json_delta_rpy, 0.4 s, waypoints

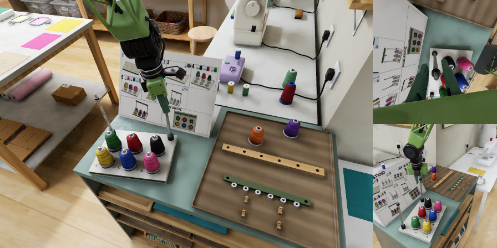R 876 113 183, 5 -15 -99, -79 -61 5, 30. Camera 449 -235 683, 58 37 -73, 49 -87 -6

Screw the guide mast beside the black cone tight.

{"arm": {"position": {"x": -2.3, "y": 1.6, "z": 6.2}, "rotation": {"roll": 7.9, "pitch": 2.6, "yaw": 14.7}, "grip": 0.32}}
